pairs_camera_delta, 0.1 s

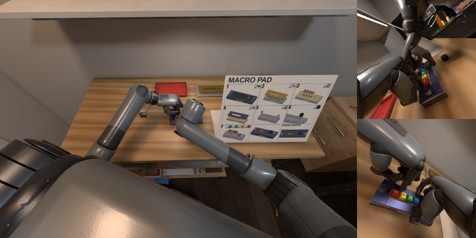R 56 -9 697, 0 56 83, 21 -81 55, 15, tips 18 25 107, 26 68 108, 6 44 75, -13 40 67. L 0 -35 699, 41 47 78, -91 32 28, 0, tips 23 -44 81, 24 -48 124, 6 -44 75, -13 -41 67. Head 22 56. Camera 596, 0 -56 -83

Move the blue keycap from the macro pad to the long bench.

R: position x=+0 y=+1 z=+3 rotation rx=-0.2 ry=+0.0 rz=+0.0 grip=-1 thumb thumb_x=-1 thumb_y=+3 thumb_z=+1 index index_x=+0 index_y=-2 index_z=+1 middle middle_x=+0 middle_y=+0 middle_z=+0 ring ring_x=+0 ring_y=+0 ring_z=+0 | L: position x=+0 y=+3 z=+4 rotation rx=-0.2 ry=-0.2 rz=+0.2 thumb thumb_x=+0 thumb_y=+0 thumb_z=+0 index index_x=+0 index_y=+1 index_z=+0 middle middle_x=+0 middle_y=+0 middle_z=+0 ring ring_x=+0 ring_y=+0 ring_z=+0
